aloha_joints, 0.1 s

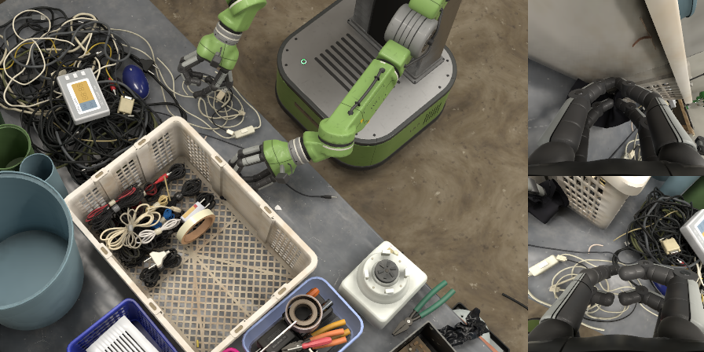R joints -24 -26 85 44 148 74 -123, 610 -15 95, 66 9 -74, 49 -81 33, 0, tips 0 0 147, 18 11 108, -18 11 108, -18 -11 108. L joints 14 -16 59 47 73 -53 91, 677 187 58, 83 -43 -37, 0 -65 76, 0, tips 18 4 148, 18 -6 149, -18 -10 147, -18 5 147. Torso joints 514. Camera 1145 805 1795, -28 -30 -91, -75 66 1
[0.243, -0.276, 1.022, 0.819, 1.281, -0.922, 1.591, 0.00, 0.018, 0.004, 0.148, 0.018, -0.006, 0.149, -0.018, -0.010, 0.147, -0.018, 0.005, 0.147, -0.412, -0.450, 1.492, 0.767, 2.576, 1.295, -2.154, 0.00, 0.000, 0.000, 0.147, 0.018, 0.011, 0.108, -0.018, 0.011, 0.108, -0.018, -0.011, 0.108, 0.514]

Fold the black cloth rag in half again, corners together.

[0.275, -0.235, 0.974, 0.796, 1.396, -0.952, 1.564, 0.00, 0.018, -0.014, 0.139, 0.018, 0.020, 0.135, -0.018, 0.012, 0.136, -0.018, -0.016, 0.136, -0.412, -0.450, 1.492, 0.767, 2.575, 1.295, -2.154, 0.00, 0.000, 0.000, 0.147, 0.018, 0.011, 0.108, -0.018, 0.011, 0.108, -0.018, -0.011, 0.108, 0.514]
